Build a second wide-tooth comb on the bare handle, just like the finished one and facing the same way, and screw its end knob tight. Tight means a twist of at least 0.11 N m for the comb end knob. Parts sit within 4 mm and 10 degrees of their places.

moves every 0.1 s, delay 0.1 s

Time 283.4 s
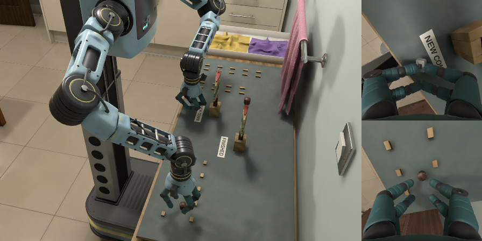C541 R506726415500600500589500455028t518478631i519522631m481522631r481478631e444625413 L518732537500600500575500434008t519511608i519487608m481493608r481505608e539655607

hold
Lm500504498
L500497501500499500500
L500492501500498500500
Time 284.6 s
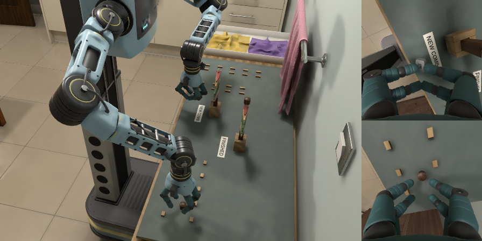C541 R506726414500600500589500455028t518478631i519522631m481522631r481478631e444625413 L518719537500600500583500444007t519510608i519487609m481494608r481506609e541652609

L499473500500493500500
L499474500500493500500
L498473500500493500500
L498472500500493500500
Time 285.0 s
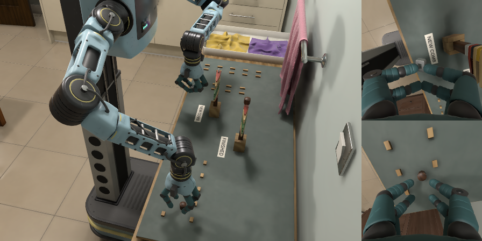C541 R506726415500600500589500455028t518478631i519522631m481522631r481478631e444625413 L518710537500600500587500451007t519510608i519487609m481494608r481506609e542650609

L499472500500493500500
L499472501500493500500
L500474501500493500500e506490497
L500475502501493501500
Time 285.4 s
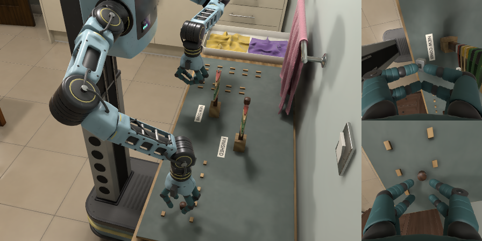C541 R506726414500600500589500455028t518478631i519522631m481522631r481478631e444625413 L518700536501600499591499459007t519510608i519487609m481494608r481506609e544648608

L502476501501493501500
L503478501501494501500
L505478500500495503500
L506479499501496505500
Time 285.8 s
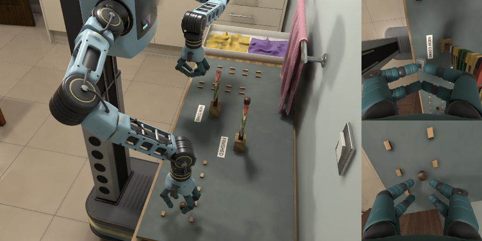C541 R506726414500600500589500455028t518478631i519522631m481522631r481478631e444625413 L518692536500600500594500466007t519510608i519487609m481494608r481506609e545645607

L508480498501497508500
L508481497502499509500
L510481497502499510500
L511482498502499510500i500504497r500495497e507484499
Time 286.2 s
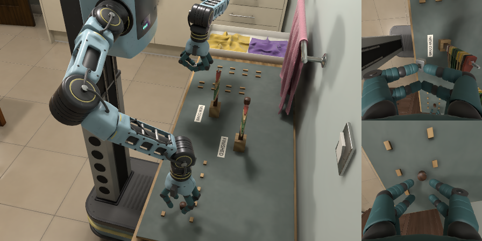C541 R506726415500600500589500455028t518478631i519522631m481522631r481478631e444625413 L521685535492600501595508470007t519510608i519487609m481494608r481506609e547643607

L513483498501499510500
L515485497501499509500
L516487496501499509500
L517490496502499509500
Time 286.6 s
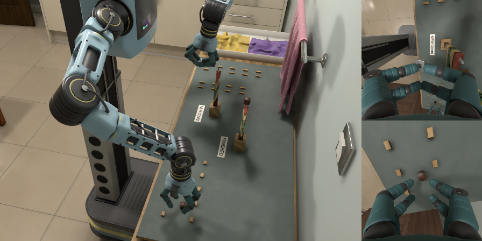C541 R506726414500600500589500455028t518478631i519522631m481522631r481478631e444625413 L525679534480598504594520471007t519510608i519487609m481493609r481505609e548638606

L517494497502498510500e503494495
L517496497502498510500
L518499497501498509500e504490495
L522502496501499509500
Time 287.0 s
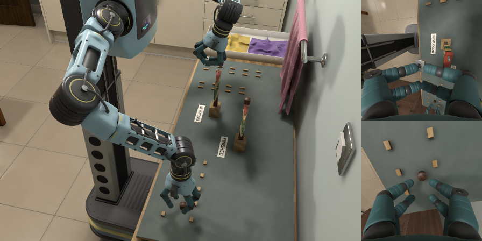C541 R506726414500600500589500455028t518478631i519522631m481522631r481478631e444625413 L531676532469595506591532474007t519510608i519487608m481493609r481505609e549636605

L523504496501499508500
L520504497501499506500
L515504498500499503500
L510503500
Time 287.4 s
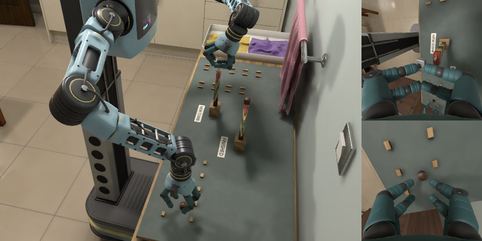C541 R506726414500600500589500455028t518478631i519522631m481522631r481478631e444625413 L538677530459591507588542476007t519510608i519487608m481493609r481505609e550635602

L506502501
hold
hold
hold
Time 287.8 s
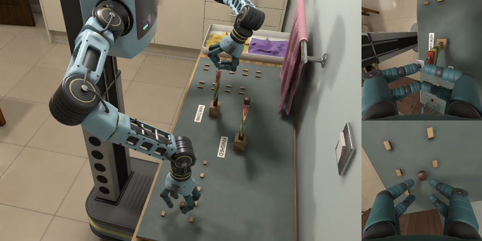C541 R506726415500600500589500455028t518478631i519522631m481522631r481478631e444625413 L541678530458590507587542476007t519510608i519487608m481493609r481505609e550635601

L500502501501497499500
L501504501501494499500
L502506501
L502506501501497500500
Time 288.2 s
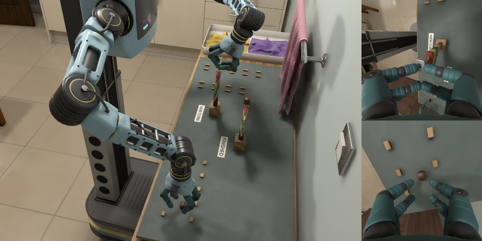C541 R506726414500600500589500455028t518478631i519522631m481522631r481478631e444625413 L541679530458591506589542480007t519510608i519487608m481493609r481505609e550635601

L501507501
L499506501
L499505501
L499503501
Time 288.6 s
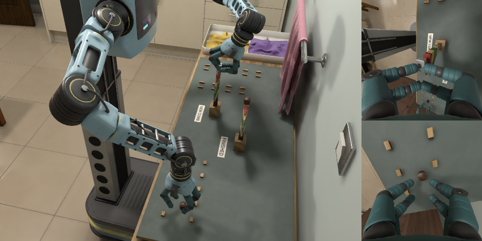C541 R506726414500600500589500455028t518478631i519522631m481522631r481478631e444625413 L542681530458591506589542482007t519510608i519487608m481493609r481505609e550636601

L499502502
hold
hold
hold
hold
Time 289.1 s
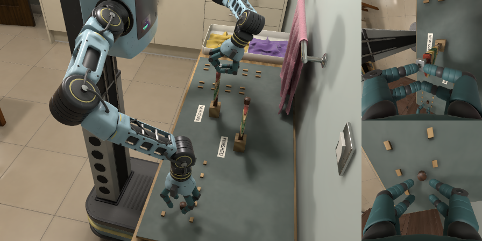C541 R506726414500600500589500455028t518478631i519522631m481522631r481478631e444625413 L542682530458591506589542481007t519510608i519487608m481493609r481505609e550636601

hold
hold
L498500501
hold
L498501501
L499502502
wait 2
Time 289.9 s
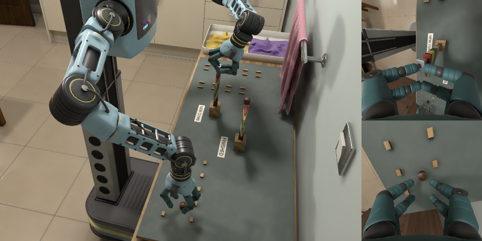C541 R506726414500600500589500455028t518478631i519522631m481522631r481478631e444625413 L542683530458591506589542481007t519510608i519487608m481493609r481505609e550637601

L499501501
hold
hold
hold
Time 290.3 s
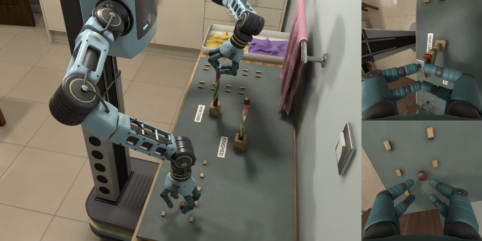C541 R506726415500600500589500455028t518478631i519522631m481522631r481478631e444625413 L542683530458591506589542481007t519510608i519487608m481493609r481505609e550637601

L500500502
hold
L500501502
hold
L499501501
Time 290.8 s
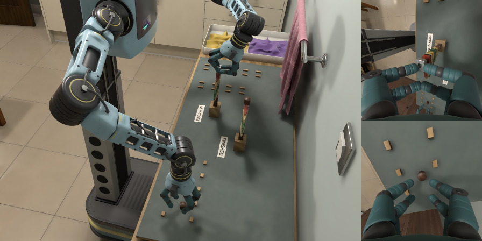C541 R506726415500600500589500455028t518478631i519522631m481522631r481478631e444625413 L542683530458591506589542481007t519510608i519487608m481493609r481505609e550637602

hold
hold
L500500501
hold
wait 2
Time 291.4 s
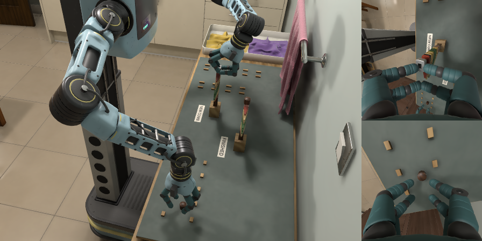C541 R506726414500600500589500455028t518478631i519522631m481522631r481478631e444625413 L542684530458591506589542481007t519510608i519487608m481493609r481505609e550637601

hold
hold
hold
hold
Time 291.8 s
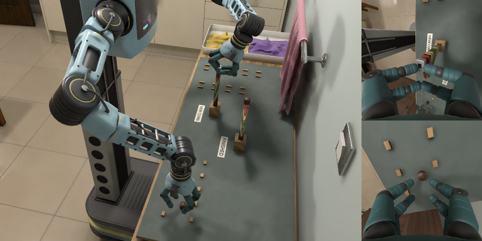C541 R506726414500600500589500455028t518478631i519522631m481522631r481478631e444625413 L542684530458591506589542481007t519510608i519487608m481493609r481505609e550637601

hold
hold
hold
hold
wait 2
